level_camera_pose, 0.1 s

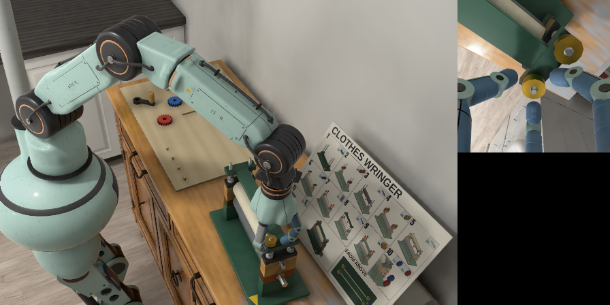R 95 843 665, 0 100 0, 45 0 -89, 39, tips 0 -27 147, 24 14 147, -24 14 147. Base. Camera 1061, 0 67 74, 100 -1 0
R524711416500600500545500411039t500500500i500500500m500500500 B500500500

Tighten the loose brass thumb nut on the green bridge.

R523713416500600500545500411020t500512500i489494500m511494500
